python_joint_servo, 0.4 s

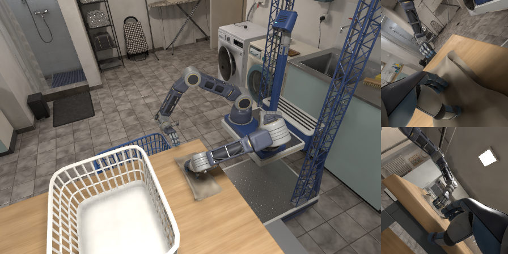R joints 19 53 7 93 -110 -87 34, 692 -57 887, 0 71 -71, 0 71 71, 48, tips 13 9 105, 18 70 105, 4 70 106, -11 70 102. L joints 57 57 65 92 -15 56 -83, 695 189 894, 0 -1 -100, -11 99 -1, 48, tips 13 -9 104, 18 -70 105, 3 -70 105, -10 -70 102. Torso joints 460. Camera 980 925 1825, -28 -73 -63, -91 41 -6
right.servo_j([0.337, 0.921, 0.123, 1.625, -1.921, -1.521, 0.601])
right.gripper.move(0.048)
right.move_thumb(0.013, 0.009, 0.105)
right.move_index(0.018, 0.070, 0.105)
right.move_middle(0.004, 0.070, 0.106)
right.move_ring(-0.011, 0.070, 0.102)
left.servo_j([0.990, 1.000, 1.134, 1.604, -0.254, 0.983, -1.447])
left.gripper.move(0.048)
left.move_thumb(0.013, -0.009, 0.104)
left.move_index(0.018, -0.070, 0.105)
left.move_middle(0.003, -0.070, 0.105)
left.move_ring(-0.010, -0.070, 0.102)
torso.move(0.460)

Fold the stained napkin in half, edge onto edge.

right.move_ring(-0.011, 0.071, 0.102)
left.servo_j([0.947, 0.985, 1.130, 1.646, -0.249, 0.921, -1.403])
left.gripper.move(0.049)
